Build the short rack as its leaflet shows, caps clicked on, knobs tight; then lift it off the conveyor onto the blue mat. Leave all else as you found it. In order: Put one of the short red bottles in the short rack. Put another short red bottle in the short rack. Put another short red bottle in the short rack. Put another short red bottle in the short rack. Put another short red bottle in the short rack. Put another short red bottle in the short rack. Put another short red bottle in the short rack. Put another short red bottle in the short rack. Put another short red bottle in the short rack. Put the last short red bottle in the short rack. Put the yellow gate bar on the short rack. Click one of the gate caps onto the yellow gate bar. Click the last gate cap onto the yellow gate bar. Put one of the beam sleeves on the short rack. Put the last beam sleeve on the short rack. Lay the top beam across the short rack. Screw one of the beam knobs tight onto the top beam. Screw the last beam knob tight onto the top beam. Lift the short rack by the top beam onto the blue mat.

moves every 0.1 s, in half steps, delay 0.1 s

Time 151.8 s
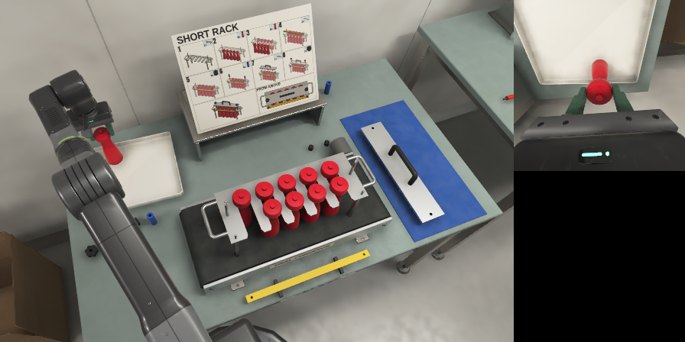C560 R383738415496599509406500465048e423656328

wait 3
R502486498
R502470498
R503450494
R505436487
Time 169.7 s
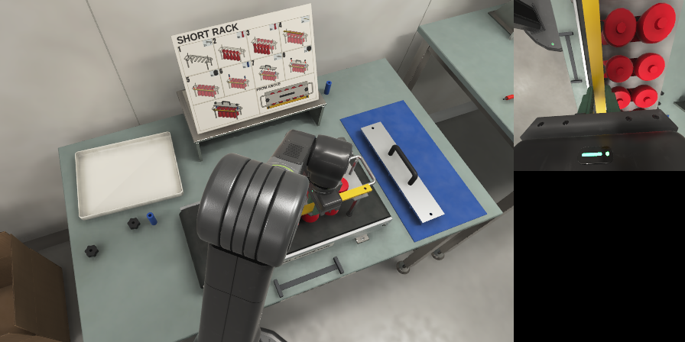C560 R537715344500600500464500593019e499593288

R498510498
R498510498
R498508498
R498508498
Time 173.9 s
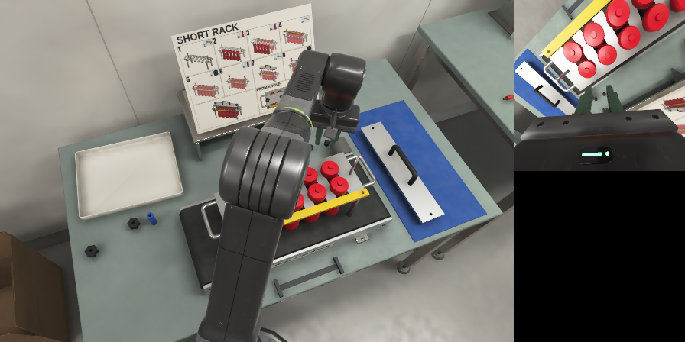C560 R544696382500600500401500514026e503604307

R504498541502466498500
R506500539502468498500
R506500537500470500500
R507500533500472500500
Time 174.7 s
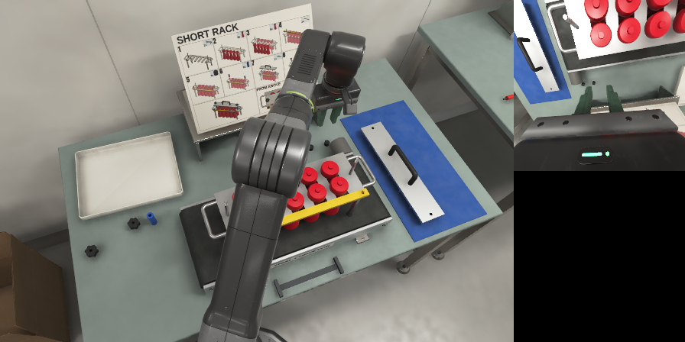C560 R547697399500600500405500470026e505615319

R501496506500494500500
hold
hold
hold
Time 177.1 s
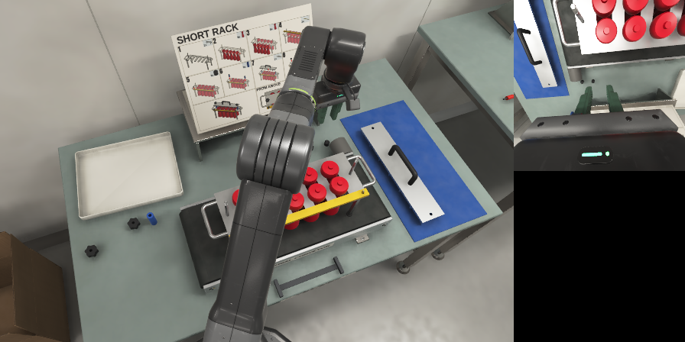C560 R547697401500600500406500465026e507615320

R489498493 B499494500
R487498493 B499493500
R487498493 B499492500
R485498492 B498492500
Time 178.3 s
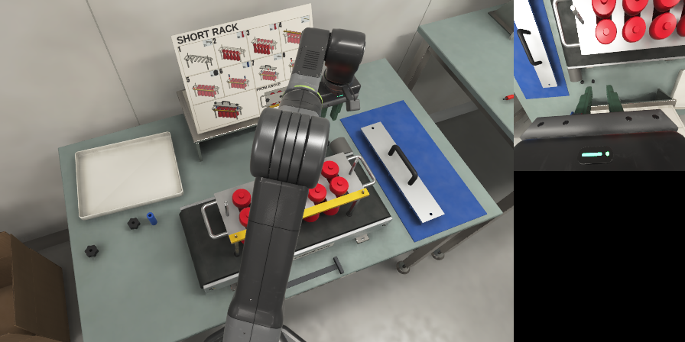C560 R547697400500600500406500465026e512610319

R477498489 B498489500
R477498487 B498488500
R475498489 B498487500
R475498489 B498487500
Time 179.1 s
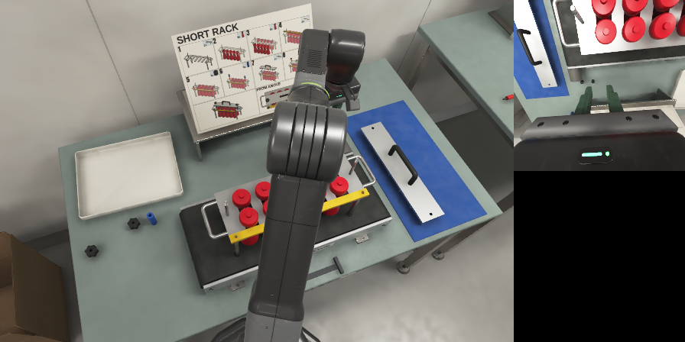C560 R547697400500600500406500465026e517605319

R473496487 B497486500
R471498489 B498486499
R471498487 B498485499
R471498487 B497485500
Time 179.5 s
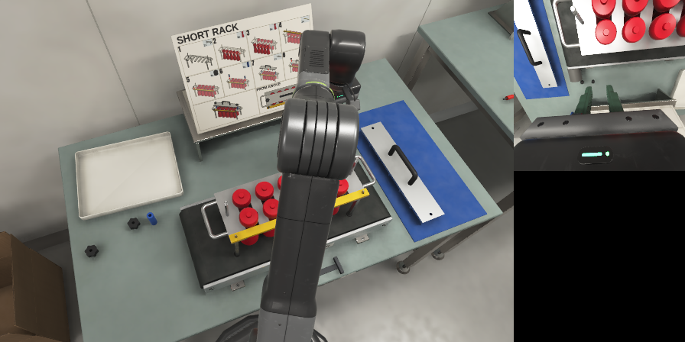C560 R547697400500600500406500465026e520603319

R471498487 B497485500
R469498487 B497485500
R467500486 B498484500
R467498486 B498484500
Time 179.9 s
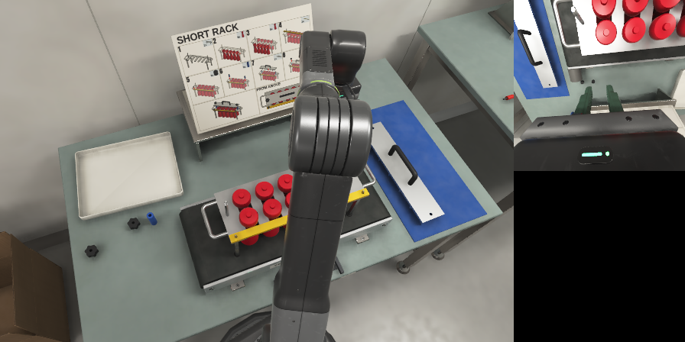C560 R547697400500600500406500465026e523601318

R469498487 B497484500
R467498484 B497484500
R467496484 B497483500
R467498486 B497483500
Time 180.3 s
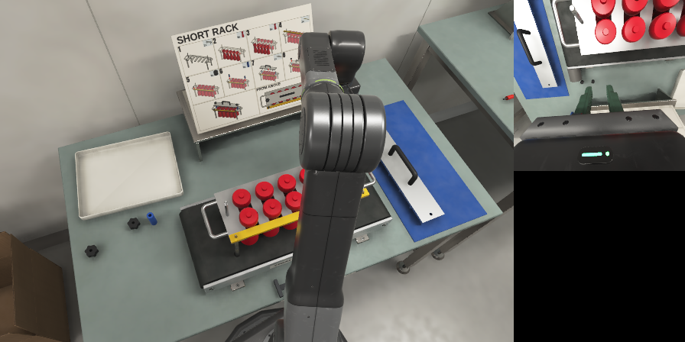C560 R547697400500600500406500465026e527599318

R467498486 B497483500
R467498484 B497483500
R467498484 B497483500
R467498484 B497483500
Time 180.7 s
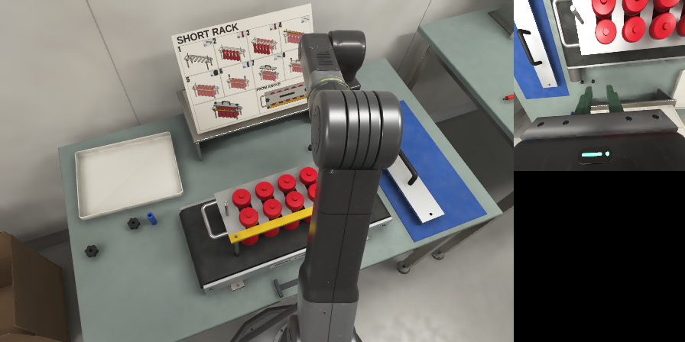C560 R547697400500600500406500465026e531598318

R467498486 B497483500
R465498486 B497483500
R465498484 B497483500
R465498484 B497482500
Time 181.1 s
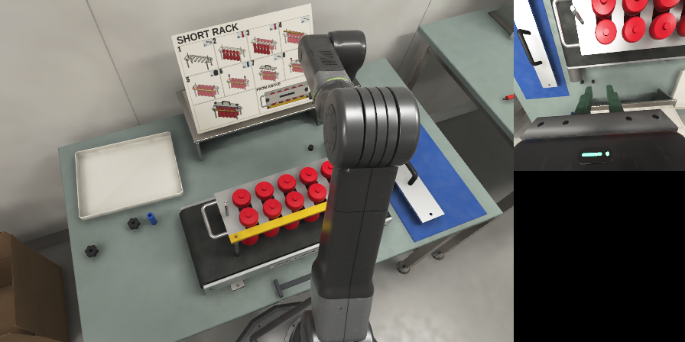C560 R547697400500600500406500465026e535596318

R467498484 B497482500
R467498486 B497483500
R465498486 B497483500
R465498484 B497483500
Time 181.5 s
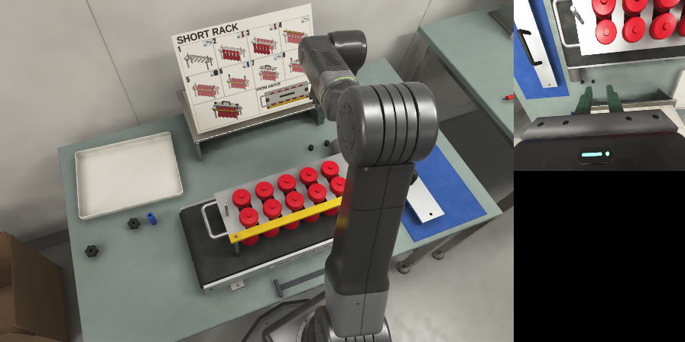C560 R547697400500600500406500465026e540595318

R467498484 B497483500
R467498486 B497483500
R467498486 B497482500
R467498484 B497482500
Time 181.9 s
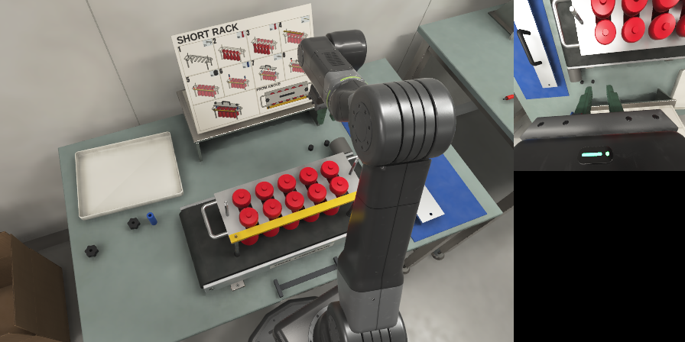C560 R547697400500600500406500465026e544594319

R467498484 B497483500
R467498486 B497484500
R467498486 B497484500
R469498487 B497483500
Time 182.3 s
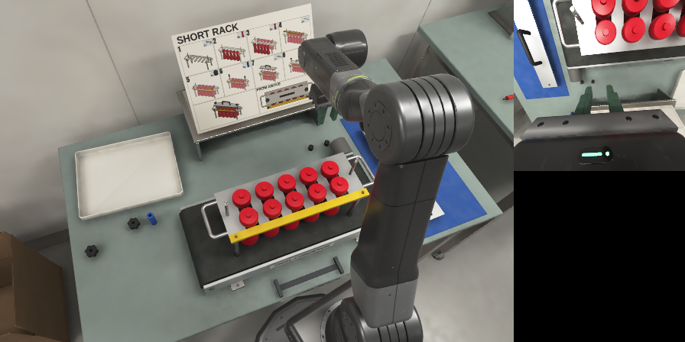C560 R547697400500600500406500465026e549593319

R469498485 B497483499
R469500485 B497484499
R469498487 B497484500
R469498487 B497484500
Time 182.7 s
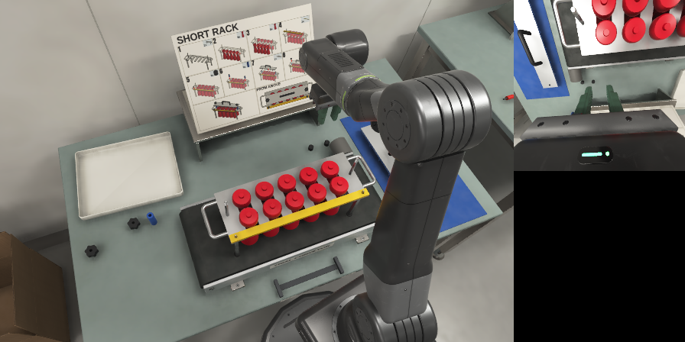C560 R547697400500600500406500465026e554592320

R471498487 B497484500
R471500487 B497485500
R471500487 B498485500
R471498487 B498485500
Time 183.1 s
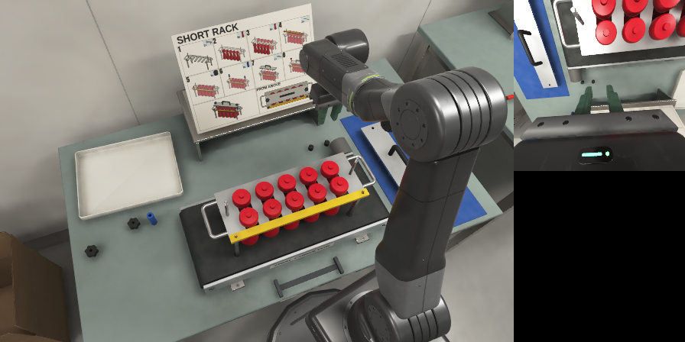C560 R547697400500600500406500465026e558592320

R473498489 B497485500
R473498487 B497485500
R473498487 B498486500
R473498489 B498486500
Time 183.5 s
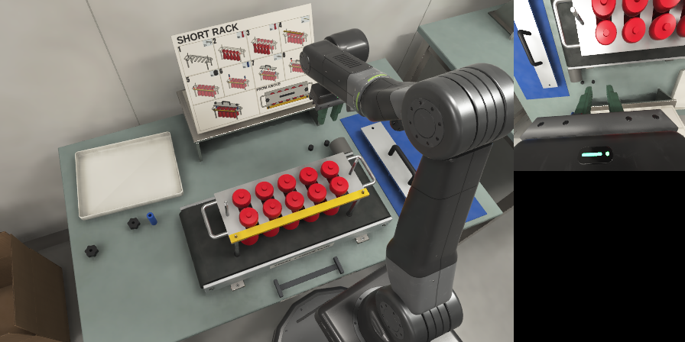C560 R548697400500600500406500465026e563591321

R473500489 B498487500
R477498489 B498487500
R475498489 B497487500
R477498489 B497487500
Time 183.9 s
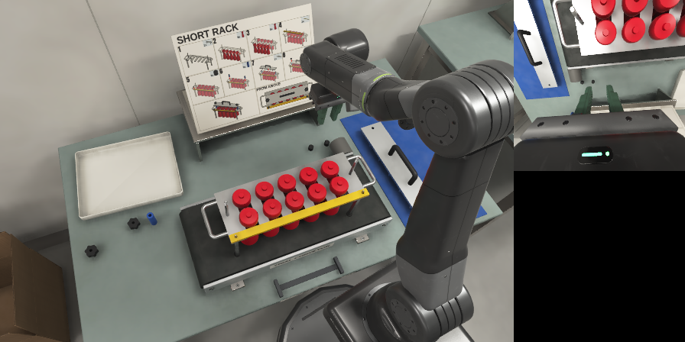C560 R547697400500600500406500465026e566591322

R479498490 B498488500
R479498490 B498489500
R477500489 B498489500
R479498490 B498489500
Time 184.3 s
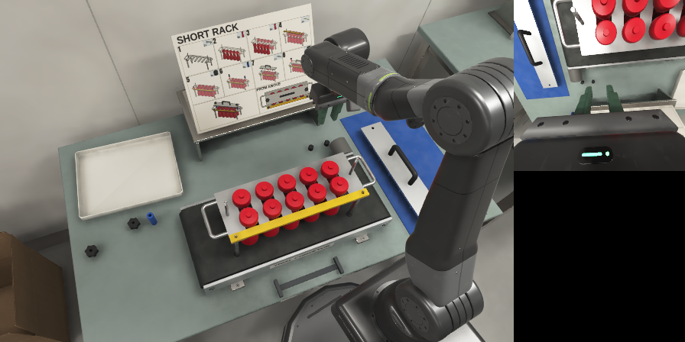C560 R547697400500600500406500465026e570591323

R481498492 B498489500
R483498492 B498490500
R483500490 B499490500
R481500490 B499491500
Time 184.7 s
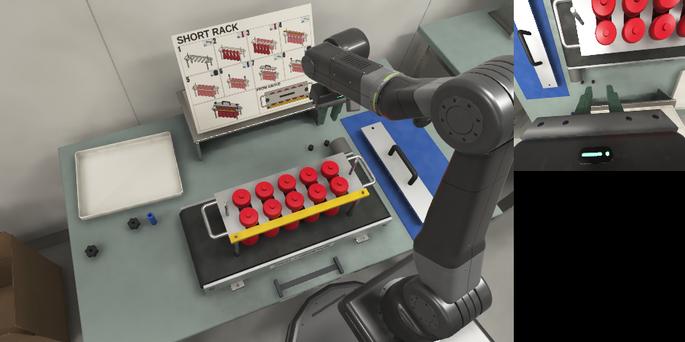C560 R547697400500600500406500465026e573591324

R483498492 B498491500
R485498492 B498491500
R487498493 B499492500
R487498495 B499493500
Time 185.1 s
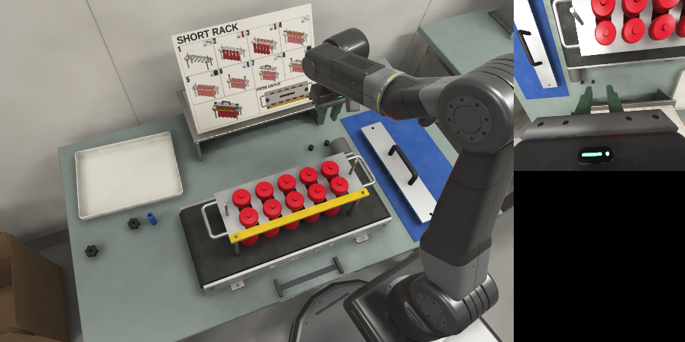C560 R547697400500600500406500465026e575591325

R487498495 B499493500
R489500493 B499493500
R491500493 B499494500
R491498493 B499494500
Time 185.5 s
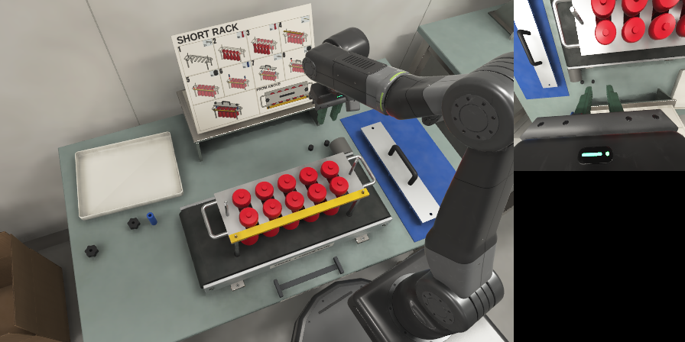C560 R547697400500600500406500465026e577592326

R490498495 B499495500
R492498495 B499496500
R492500495 B499496500
R494498495 B499496500
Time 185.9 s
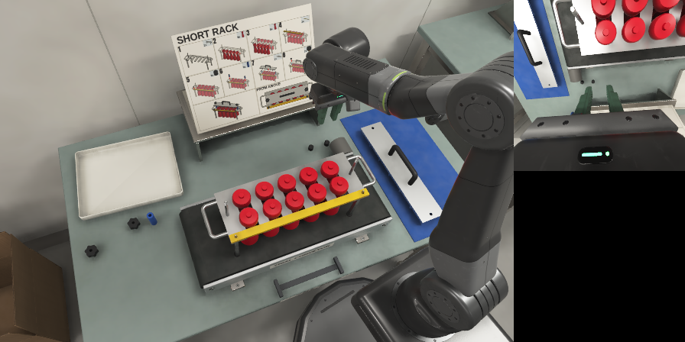C560 R547697400500600500406500465026e578592326

R496498496 B499497500
R496498496 B500497500
R496500496
R498500498 B500498500
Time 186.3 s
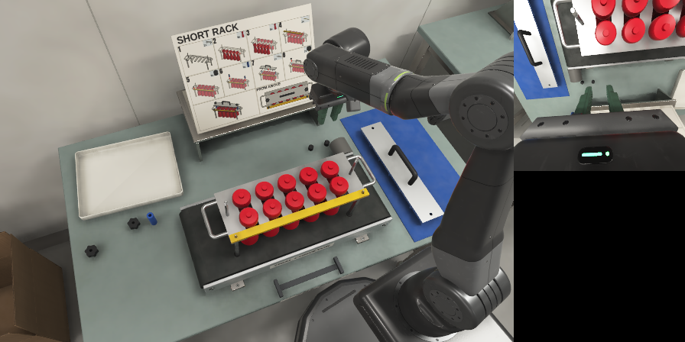C560 R547696400500600500406500465026e580592326

hold
R500498498
hold
hold
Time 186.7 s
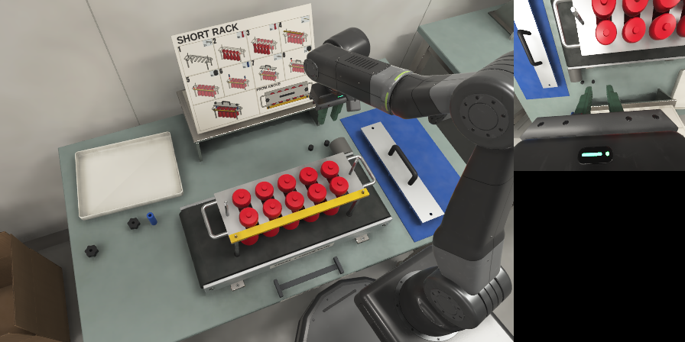C560 R547697400500600500406500465026e580592327

hold
R501508506500500500508
R502518516
R505528531
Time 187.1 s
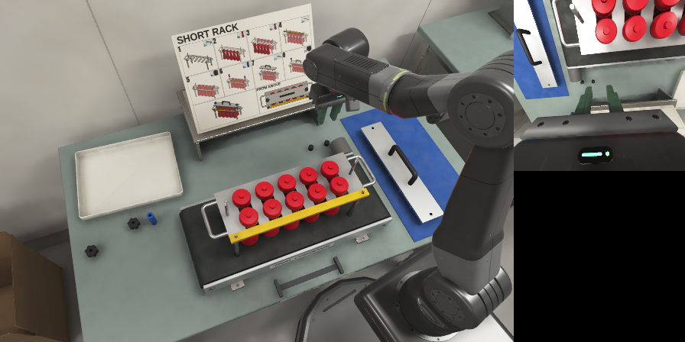C560 R547698401500600500406500465026e579592327

R507538543
R508554557
R507566565
R507576565502498500500
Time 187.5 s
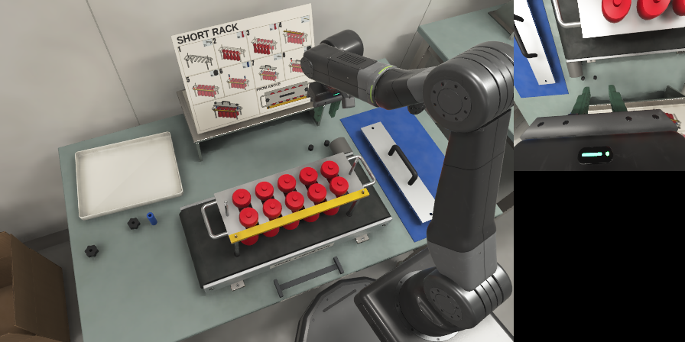C560 R548708412500600499406500465034e576598337

R506582557
R505586545
R502590536
R501598524
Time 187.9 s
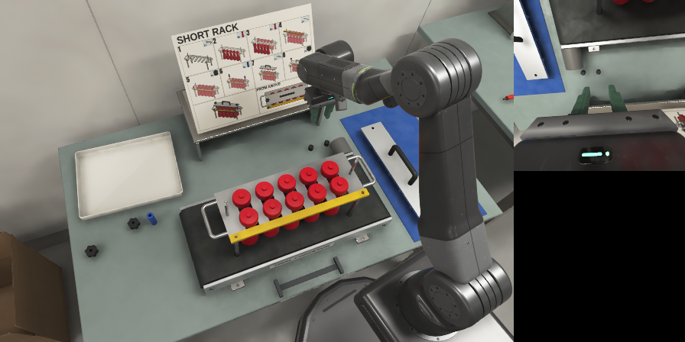C560 R549727424500600499407500464034e570609353

R503604512
R502598502
R498588498
R500576496
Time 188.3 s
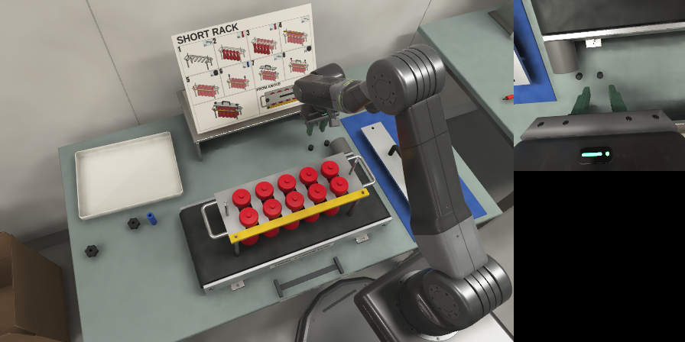C560 R549749427500600500407500464034e565622364

R502566498
R502552498
R500542498
R500530498
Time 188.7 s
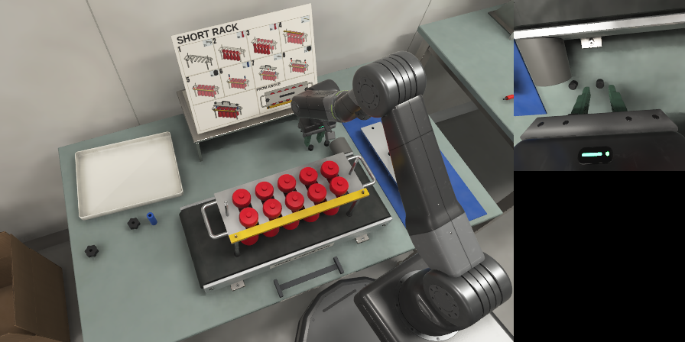C560 R549763427500600500407500464034e562631369

R500522498
R500518498
R498518498
R498516498
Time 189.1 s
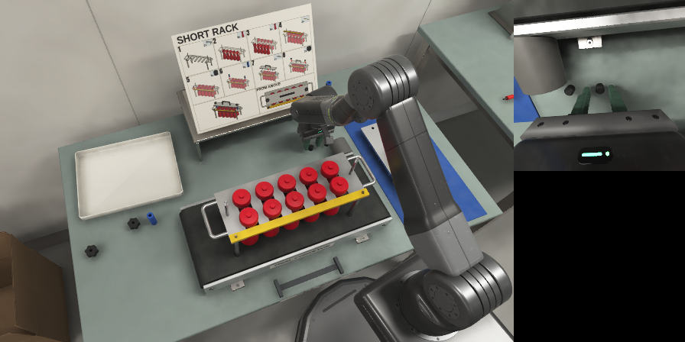C560 R549768426500600500407500464034e561635372

R500512496
hold
hold
R500500498
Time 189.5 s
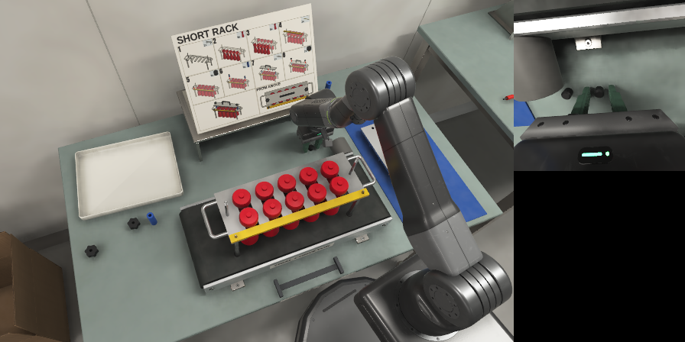C560 R549771426500600500407500464034e560637372

hold
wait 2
R502498500
hold
hold
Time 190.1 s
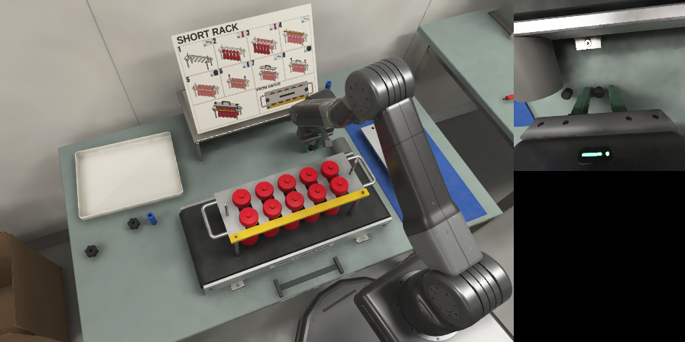C560 R549771426500600500407500464034e560637373

hold
R502498500500500500466
hold
R500500498
hold
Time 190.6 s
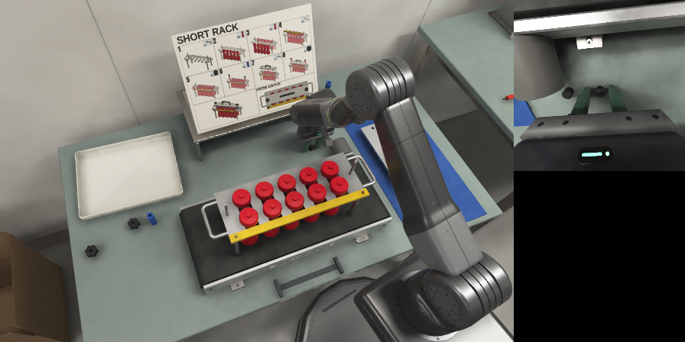C560 R549771426500600500407500464034e560637373

R500498498
hold
hold
hold
R500486498
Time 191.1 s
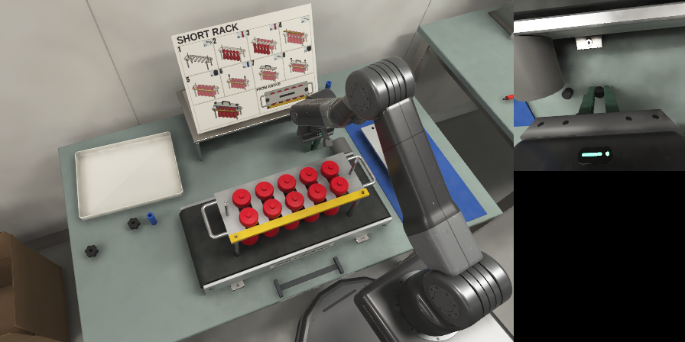C560 R549771426500600500407500464017e560637373

R500470498
R500450496
R498434496
R500416498
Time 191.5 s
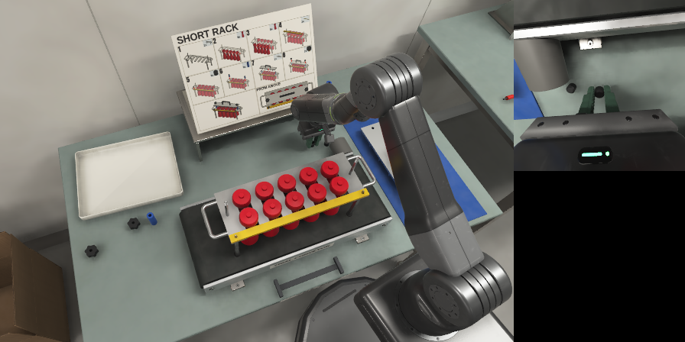C560 R549763426500600500407500464017e561633370

R502402502
R500394504
R496392502
R494394501
